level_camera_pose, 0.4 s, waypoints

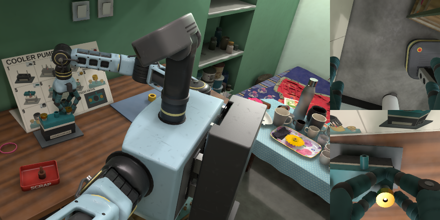R -321 696 1027, 0 100 0, 76 0 65, 0, tips 18 -5 130, 19 6 130, -19 18 131, -19 -18 130. L -400 590 313, 0 100 0, 44 0 90, 112, tips 19 66 131, 19 -66 131, -19 -66 131, -19 66 131. Base. Camera 811, 6 55 84, 99 -11 0
R420674507500600500576500565000t500500500i500500500m500500500r500500500 L400648328500600500544500590112t500500500i500500500m500500500r500500500 B500500500

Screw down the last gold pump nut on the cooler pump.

R422674508500600500596500526000t500508496i500487493m500485494r500515494
